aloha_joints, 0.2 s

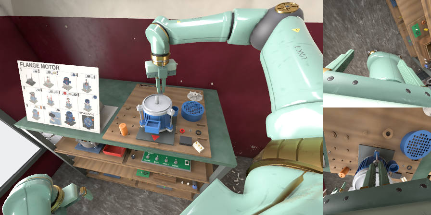R joints 132 47 -121 96 -100 99 -147, 515 -284 1036, 0 0 -100, -37 -93 1, 9. L joints 14 -2 -8 112 69 -160 78, 402 191 749, 0 0 -100, 0 -100 0, 110. Torso joints 283. Base. Head -34 43. Camera 158 -47 1324, 61 -41 -68, -56 -83 0
[0.249, -0.033, -0.140, 1.957, 1.201, -2.786, 1.357, 1.00, 2.309, 0.822, -2.109, 1.678, -1.741, 1.735, -2.567, 0.08, 0.283, 0.000, 0.000, 0.000, -0.593, 0.742]

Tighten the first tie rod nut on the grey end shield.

[0.248, -0.033, -0.140, 1.957, 1.202, -2.786, 1.357, 1.00, 2.315, 0.819, -2.116, 1.677, -1.734, 1.733, -2.459, 0.00, 0.283, 0.000, 0.000, 0.000, -0.593, 0.742]
